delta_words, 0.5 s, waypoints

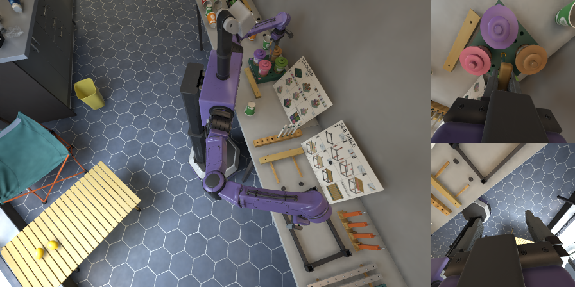R 297 833 70, 0 100 0, -17 0 -99, 94. L 426 1037 1239, 0 100 0, 72 0 70, 24. Base. Camera 1264, 0 91 41, 100 0 0

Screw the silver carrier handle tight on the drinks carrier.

R right 0 L up 1 tipaway 0 open 70 B500500500
